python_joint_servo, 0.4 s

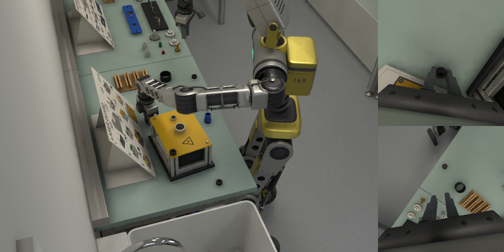R joints -47 118 51 111 -72 83 -121, 399 -300 213, 0 0 -100, 30 95 0, 20. L joints 87 11 -112 63 -82 69 -93, 529 65 15, 0 0 -100, -59 81 0, 24. Torso joints 476. Base. Camera 239 1504 1475, 6 -70 -72, -100 -8 0
right.servo_j([-0.815, 2.066, 0.886, 1.939, -1.259, 1.456, -2.106])
right.gripper.move(0.020)
left.servo_j([1.514, 0.195, -1.950, 1.097, -1.436, 1.200, -1.621])
left.gripper.move(0.024)
torso.move(0.476)
base.move(0.000, 0.000, 0.000)

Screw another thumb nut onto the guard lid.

left.servo_j([1.597, 0.228, -1.919, 1.167, -1.406, 1.268, -1.557])
left.gripper.move(0.000)
